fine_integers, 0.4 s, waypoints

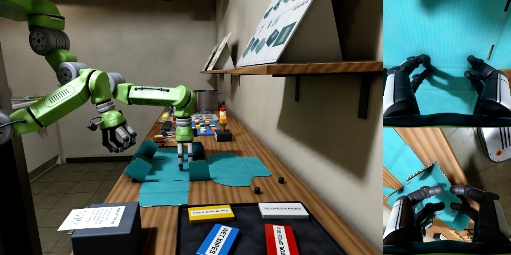R 412 -50 99, 29 3 -96, -83 51 -24, 10, tips 18 -13 131, 18 13 130, -18 13 130, -18 -13 131. L 626 32 17, 1 0 -100, -1 100 0, 77, tips 18 47 147, 18 -47 146, -18 -46 146, -18 46 146. Base. Camera 649 -911 361, 0 98 -21, 100 -1 -3
41150,-5001,9943,-14295,24847,-1787,977,1839,-1326,13057,1842,1251,13041,-1842,1290,13040,-1842,-1273,13075,62626,3156,1738,-116,31316,-42,7738,1842,4673,14655,1842,-4665,14641,-1842,-4609,14604,-1842,4643,14648,0,0,0

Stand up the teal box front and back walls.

40502,-1741,6654,-18956,18002,-3038,3125,1839,-2398,13166,1842,2347,13031,-1842,2385,13031,-1842,-2369,13066,62162,3299,474,-116,31401,18,7603,1839,4696,14655,1842,-4558,14753,-1842,-4583,14631,-1842,4534,14696,-4,-3,2
